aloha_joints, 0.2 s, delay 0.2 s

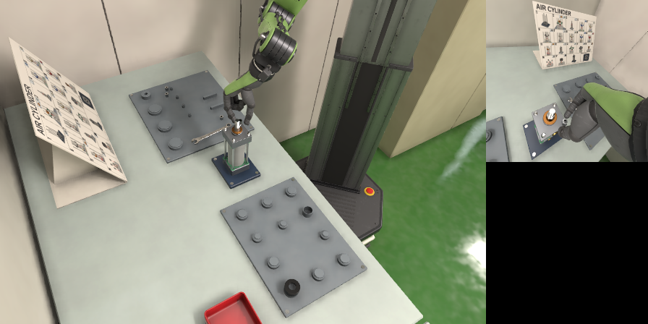R joints -4 27 119 -109 106, 398 -345 161, 25 17 -95, -13 -97 -20, 9, tips 15 30 125, 16 64 125, 7 43 74, -10 40 66. Torso joints 901. Base. Camera 1123 -170 881, -62 -14 -77, -26 97 3
[-0.062, 0.474, 2.077, -1.901, 1.853, 0.10, 0.015, 0.030, 0.125, 0.016, 0.064, 0.125, 0.007, 0.043, 0.074, -0.010, 0.040, 0.066, 0.901, 0.000, 0.000, 0.000]

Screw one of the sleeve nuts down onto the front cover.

[-0.101, 0.502, 2.099, -1.792, 1.575, 0.10, 0.015, 0.030, 0.125, 0.016, 0.065, 0.125, 0.006, 0.044, 0.074, -0.010, 0.040, 0.066, 0.901, 0.000, 0.000, 0.000]
